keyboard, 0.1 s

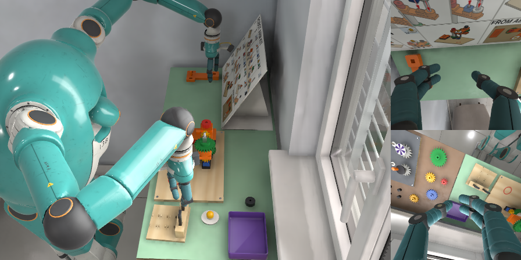R -54 851 753, 0 100 0, -35 0 94, 11, tips 0 -15 145, 12 13 146, -12 14 147. L 39 999 1527, -1 100 0, -18 0 -98, 59, tips 0 39 145, 12 -37 147, -12 -37 147. Base. Camera 1114, -2 65 76, 100 3 0

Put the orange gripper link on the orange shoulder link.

L> d2 f6 w23 q1
